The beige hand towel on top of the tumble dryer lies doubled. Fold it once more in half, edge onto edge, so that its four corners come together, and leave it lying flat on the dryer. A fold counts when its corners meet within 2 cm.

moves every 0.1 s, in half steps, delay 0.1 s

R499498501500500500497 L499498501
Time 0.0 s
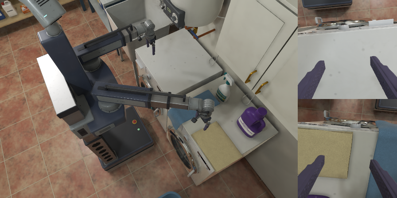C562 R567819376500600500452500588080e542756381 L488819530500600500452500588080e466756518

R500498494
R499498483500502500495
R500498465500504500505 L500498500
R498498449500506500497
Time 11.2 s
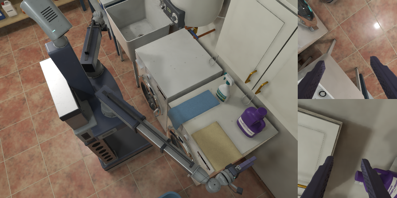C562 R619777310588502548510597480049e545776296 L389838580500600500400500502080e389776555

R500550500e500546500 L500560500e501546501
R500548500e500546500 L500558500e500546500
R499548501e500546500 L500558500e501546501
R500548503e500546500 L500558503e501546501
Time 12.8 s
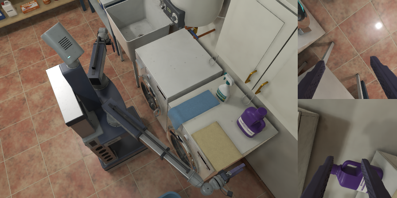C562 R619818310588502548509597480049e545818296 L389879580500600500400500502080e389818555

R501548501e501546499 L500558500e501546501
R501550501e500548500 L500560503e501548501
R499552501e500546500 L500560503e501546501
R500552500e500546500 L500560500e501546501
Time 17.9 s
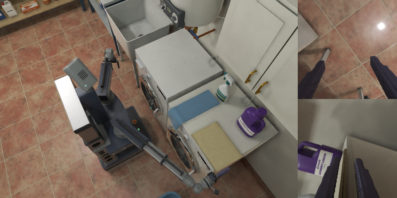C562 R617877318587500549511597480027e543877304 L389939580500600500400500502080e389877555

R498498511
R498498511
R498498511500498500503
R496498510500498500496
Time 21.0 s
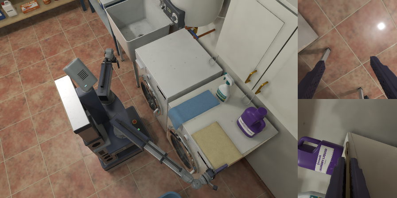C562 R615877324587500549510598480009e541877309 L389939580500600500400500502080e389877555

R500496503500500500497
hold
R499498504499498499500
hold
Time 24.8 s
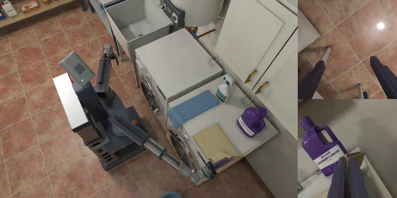C562 R612857330588490546543559431006e536863317 L389926580500600500400500502080e389863555

R491488516478504483500
R491486516478506483500
R491488519478506483500
R488488522478506483500
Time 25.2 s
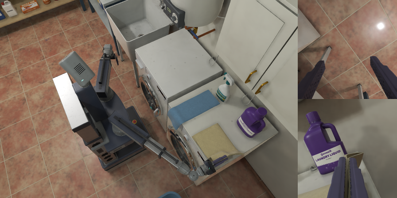C562 R610855333588487545546544423006e535863320 L389926580500600500400500502080e389863555

R490488520479506484500
R490488520481506485500
R491490516487504488500
R493492510491502492500
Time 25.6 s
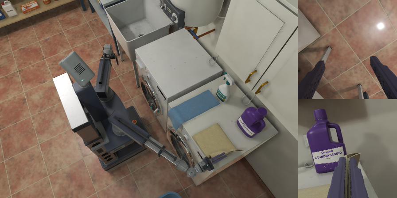C562 R607853338589483543546526415006e532863326 L389926580500600500400500502080e389863555

hold
hold
R501498501499500499500
hold
hold
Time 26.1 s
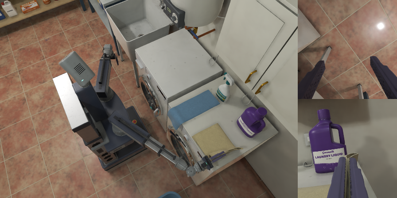C562 R607852338588482543546522414006e531863326 L389926580500600500400500502080e389863555

hold
R497496503497502497500
R495496509494504495500
R489494517490504493500
R487492523487506491500
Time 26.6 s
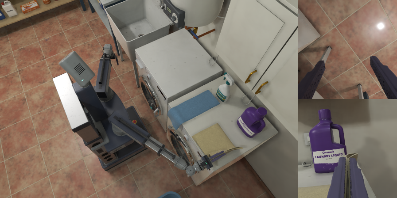C562 R606851340589481542545518413006e530863328 L389926580500600500400500502080e389863555

R484490529484506488500
R483490533484506488500
R485494535484506491500
R483496533484506491500
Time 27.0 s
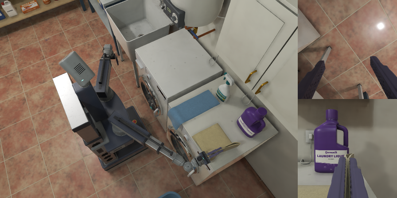C562 R603850345589479541543506410006e527863333 L389926580500600500400500502080e389863555

R484496532485506492500
R483498531485506492500
R483500533486504495500
R482502535487504496500
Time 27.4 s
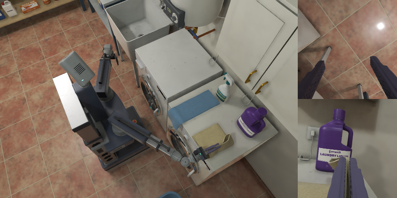C562 R599850353590479539539493408006e522863342 L389926580500600500400500502080e389863555

R480504536489504498500
R480506536489504498500
R480506536487504499500
R482508535486504498500
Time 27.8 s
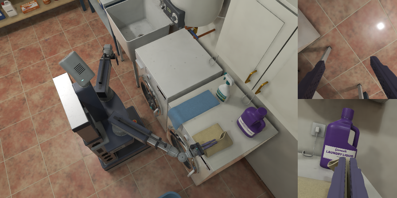C562 R595851359590480538536486408006e518863347 L389926580500600500400500502080e389863555

R480510533484502499500
R483510533482502499500
R484512532480502498500
R484514532479502500500
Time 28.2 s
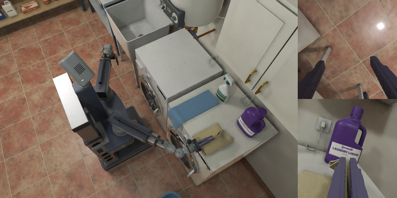C562 R591853367591484539534474410006e513863354 L389926581500600500400500502080e389863555

R483516531477500498500
R483516531474500498500
R484516529474500498500
R486516528476500500500
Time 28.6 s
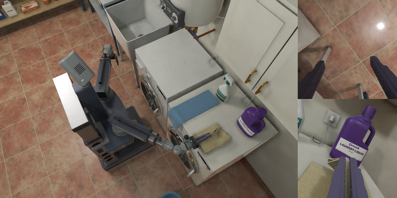C562 R588856372591489540533461414006e510863358 L389926581500600500400500502080e389863555

R490514520482498499500
R494510513486498501500
R497504506
R500500503496500499500
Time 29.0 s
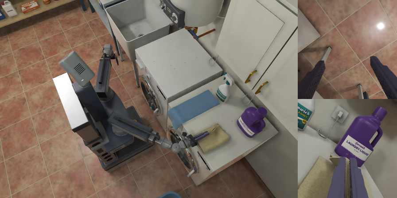C562 R586859376591493542533451420006e507863361 L389926581500600500400500502080e389863555

hold
R500498500
R499500501
R497502503494500500500
R495506509490498499500
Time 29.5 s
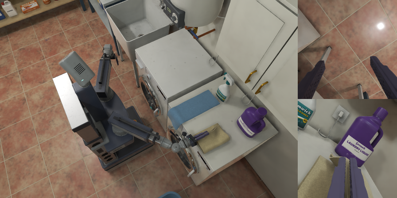C562 R586859376591493542533450420006e507863361 L389926581500600500400500502080e389863555

R494510513483498498500
R492512517480498498500
R492514517477496498500
R491514516476496497500
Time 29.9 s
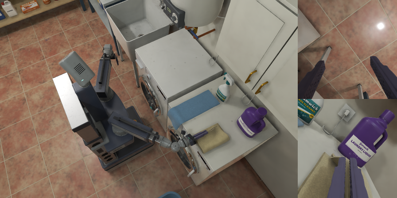C562 R584862379590498544533439428006e506863362 L389926581500600500400500502080e389863555

R494514513476496497500
R494514513476496497500
R494514513476496497500
R494514513476498497500
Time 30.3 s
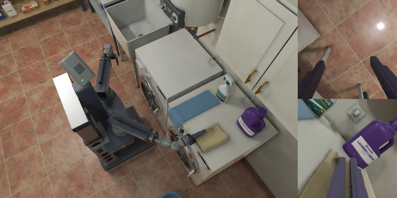C562 R583865382589502546533427440006e505863363 L389926581500600500400500502080e389863555

R494514513474498496500
R495514512474496496500
R496514510476496497500
R496514510477496495500
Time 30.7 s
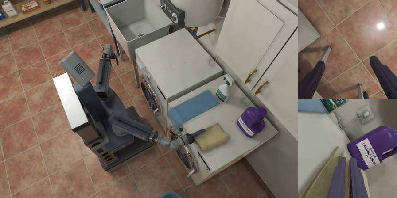C562 R582868384588507547531417454006e504863365 L389926581500600500400500502080e389863555

R496510507480496495500
R496508504484498496500
hold
hold
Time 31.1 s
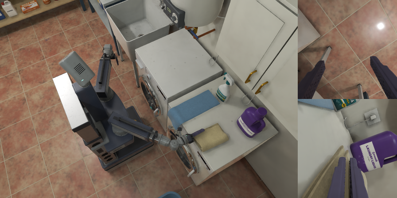C562 R581869385587510548530411464006e504863365 L389926581500600500400500502080e389863555

R501500501
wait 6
R500500503497496500500
R497500506494492497500
R496498507494492497500
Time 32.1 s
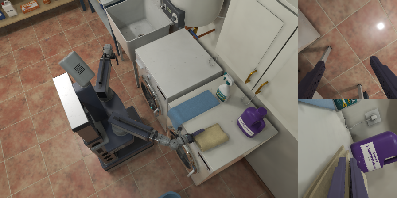C562 R581870385587510548530411465006e504863366 L389926581500600500400500502080e389863555

R498498509494492497500
R496498510494492497500
R498500509493490496500
R496500507493492496500
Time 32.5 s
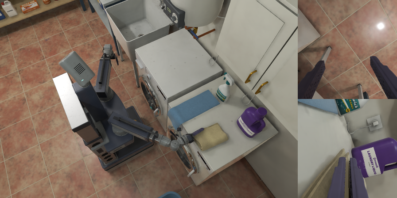C562 R580869387584510553530409470006e505863364 L389926581500600500400500502080e389863555

R496500507494492497500
hold
R500498503
hold
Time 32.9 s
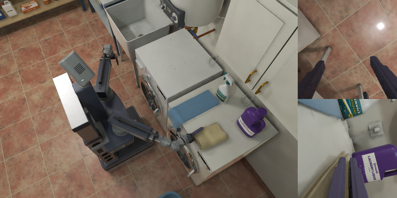C562 R579870388582510557529408474006e506863364 L389926581500600500400500502080e389863555

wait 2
R500498500499500499515
R500498500497500497507
R501498501
R501496501499498499505
